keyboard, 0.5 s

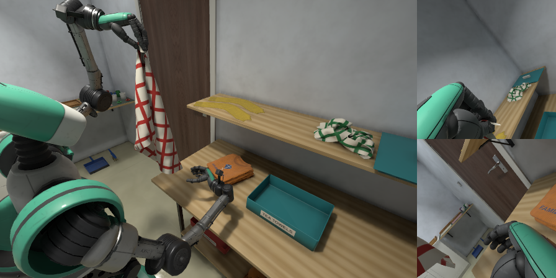R -95 636 725, -97 16 19, 19 0 98, 64, tips 15 7 125, 21 86 125, 4 86 125, -12 87 122, -27 87 109. L -210 51 668, 57 82 2, -82 57 -4, 0, tips 13 -41 125, 22 -48 125, 2 -47 125, -13 -47 122, -28 -48 109. Base. Camera 786, -1 51 86, 100 1 0

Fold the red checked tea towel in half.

R> a64 r16 w13 j2 x15 thumb 0 6 0 index 0 -9 0 middle 0 -9 0 ring 0 -9 0 little 0 -8 0
